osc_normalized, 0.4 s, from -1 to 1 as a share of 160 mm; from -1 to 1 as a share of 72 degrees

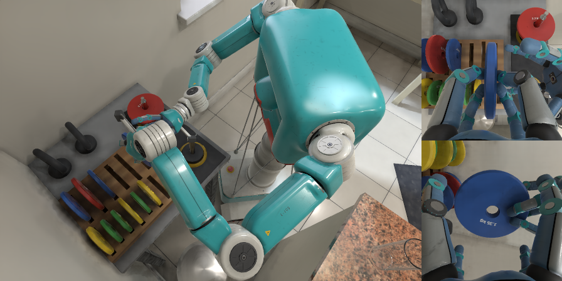R 518 119 980, 75 67 1, 29 -34 89, 126, tips 0 -78 120, 78 0 120, 0 78 120, -78 0 120. L 542 149 1020, 38 -42 -82, -13 -91 40, 17, tips 0 13 122, 16 0 123, 0 -18 122, -14 0 122. Base. Camera 382 499 1670, -7 -47 -88, -99 11 2

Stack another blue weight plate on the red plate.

[0.128, 0.112, 0.006, 0.000, -0.004, -0.003, -1.00, 0.000, 0.000, 0.000, 0.000, 0.000, 0.000, 0.000, 0.000, 0.000, 0.000, 0.000, 0.000, 0.000, 0.000, 0.000, 0.000, 0.000, 0.000, 0.96, 0.000, 0.000, 0.006, 0.000, 0.000, 0.000, 0.000, 0.000, 0.000, -0.001, 0.006, 0.002, 0.000, 0.000, 0.000]
